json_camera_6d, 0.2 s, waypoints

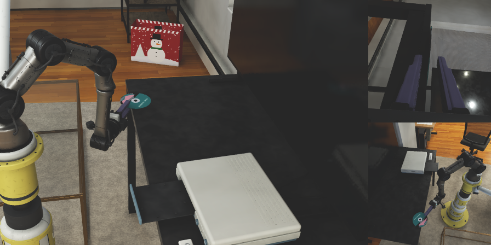R -216 -59 1645, 27 -51 82, 6 -84 -55, 24. Camera 865, 6 -84 -55
{"arm": {"position": [-0.216, -0.059, 1.645], "rotation": [-0.962, -0.194, 0.192, 0.059, -0.835, -0.547], "gripper": 0.024}}

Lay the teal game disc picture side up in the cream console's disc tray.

{"arm": {"position": [-0.215, -0.061, 1.647], "rotation": [-0.962, -0.194, 0.192, 0.061, -0.837, -0.544], "gripper": 0.024}}
